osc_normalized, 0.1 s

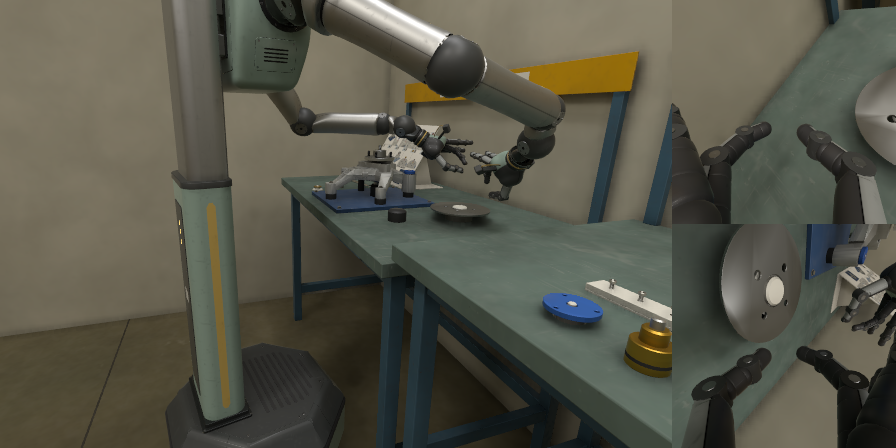R 618 -301 896, 35 73 -59, 9 60 80, 25, tips 0 -22 145, 23 103 129, 0 21 146, -23 99 132. L 721 -88 926, 65 -55 -53, -76 -41 -50, 26, tips 0 23 145, 23 -101 130, 0 -21 147, -23 -102 129. Base. Camera -280 -1019 1088, 47 84 -28, 88 -48 1

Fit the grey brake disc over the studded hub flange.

[-0.011, -0.004, -0.047, -0.003, -0.004, 0.015, 0.60, 0.000, 0.000, 0.000, 0.000, 0.000, 0.000, 0.000, 0.000, 0.000, 0.000, 0.000, 0.000, -0.024, -0.009, -0.014, 0.049, -0.044, -0.084, 0.60, 0.000, 0.000, 0.000, 0.000, 0.000, 0.000, 0.000, 0.000, 0.000, 0.000, 0.000, 0.000, 0.000, 0.000, 0.000]
